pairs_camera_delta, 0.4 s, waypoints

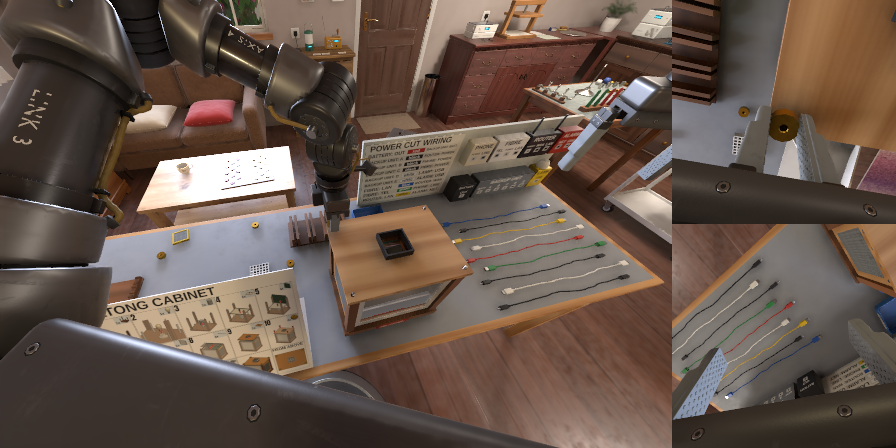R 449 -95 369, 0 64 77, -98 -16 13, 110. L -7 -6 547, 0 64 77, 21 75 -63, 24. Base. Head 12 50. Camera 1454, 0 -64 -77

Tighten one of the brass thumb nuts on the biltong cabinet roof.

R: position x=-1 y=+0 z=-1 | L: position x=-2 y=+0 z=-1 rotation rx=+0.0 ry=+33.8 rz=+40.4 grip=-11 | base forward=+0 left=+0 turn_left=+0.0
